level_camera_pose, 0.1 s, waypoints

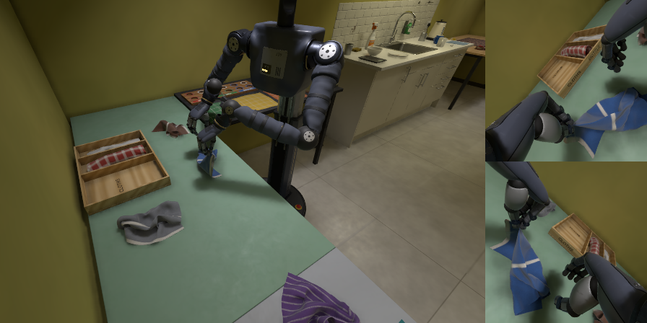R -195 596 1015, 0 100 0, -76 0 -65, 41, tips 15 19 125, 21 75 125, 4 74 125, -12 75 121, -28 77 109. L -142 599 849, 0 100 0, 98 0 20, 0, tips 14 -37 126, 20 -50 125, 4 -47 125, -13 -47 121, -28 -48 109. Base. Camera 732, 1 61 79, 100 -2 0
R451649504500600500424500435041t500500500i500500500m500500500r500500500l500500500 L465650462500600500598500520000t500500500i500500500m500500500r500500500l500500500 B500500500

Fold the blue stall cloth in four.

Rt500499500m500501500r500499501l500499500 Lt504471488i499515493m501506497
